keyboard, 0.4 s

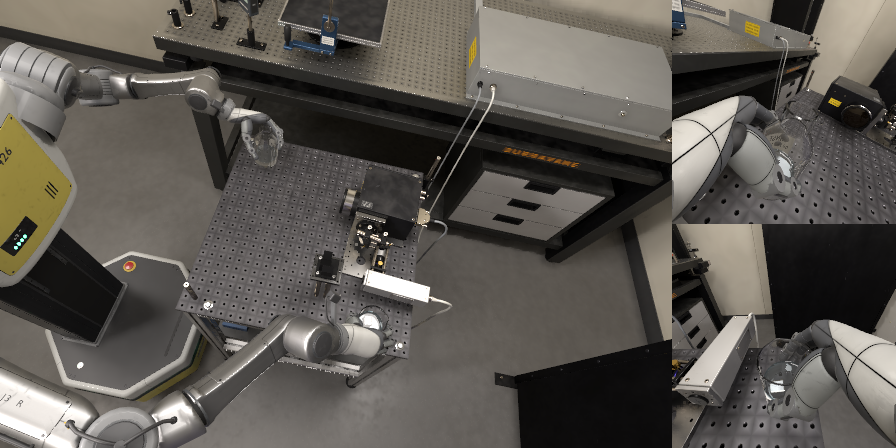R 190 903 231, 25 80 54, 91 1 -42, 61, tips 12 12 134, 25 88 135, 6 91 136, -12 88 132. L -99 883 730, 43 65 -63, -82 0 -57, 58, tips 12 -9 134, 24 -80 135, 7 -85 136, -11 -85 131. Camera 961, 10 87 48, 99 -12 0

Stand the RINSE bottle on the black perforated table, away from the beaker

R> f8 x15 L> a2 f20 w5 x15
